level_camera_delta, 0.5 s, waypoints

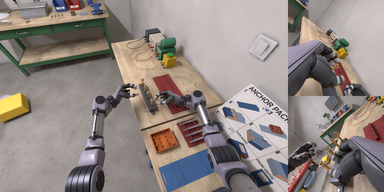R 84 637 469, -93 22 -28, -28 5 96, 22, tips 15 28 125, 22 65 125, 5 65 125, -11 40 66, -27 38 59. L -52 572 493, 96 16 23, 23 0 -97, 36, tips 15 -21 124, 23 -72 125, 5 -72 125, -11 -40 66, -27 -37 60. Base. Head -16 52. Camera 1514, 0 78 62, 100 0 0

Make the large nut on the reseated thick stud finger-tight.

R502495501504495497499t500500500i500499500m500500500r500500500l500499501 L500501498500500500494t501495499i500503500m500503500r500500500l500500500 B500500500
